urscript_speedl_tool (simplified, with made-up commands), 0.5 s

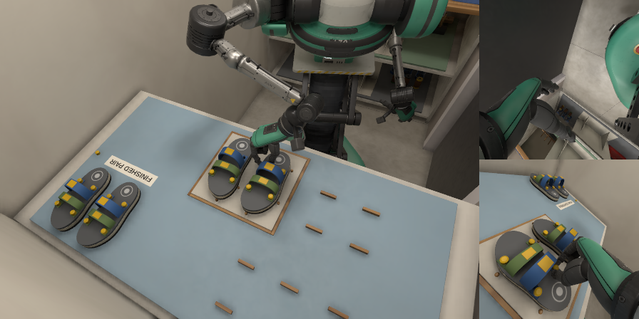R -2 691 474, -6 99 -12, -98 -3 21, 3, tips 14 33 125, 16 58 126, 7 44 65, -10 43 57, -22 41 52. L 545 943 872, -5 61 79, -72 -57 39, 96, tips 15 12 123, 21 -106 124, 4 -106 125, -13 -107 122, -28 -104 102. Base. Camera 1596, -8 81 58, 99 10 0

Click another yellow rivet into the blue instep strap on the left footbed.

right: speedl(in_tool([0.000, 0.000, 0.000, 0.00, 0.00, 0.00]), a=5)
right: rq_move(238)
right: set_thumb([-0.004, -0.022, 0.004])
right: set_index([-0.002, 0.021, 0.005])
right: set_middle([0.000, 0.000, 0.000])
right: set_ring([0.000, 0.000, 0.000])
right: set_little([0.000, 0.000, 0.000])
left: speedl(in_tool([0.000, 0.000, 0.000, 0.00, 0.00, 0.00]), a=5)
left: rq_move(0)
left: set_thumb([0.000, 0.000, 0.000])
left: set_index([0.000, 0.000, 0.000])
left: set_middle([0.000, 0.000, 0.000])
left: set_ring([0.000, 0.000, 0.000])
left: set_little([0.000, 0.000, 0.000])
set_base([0.000, 0.000, 0.000])
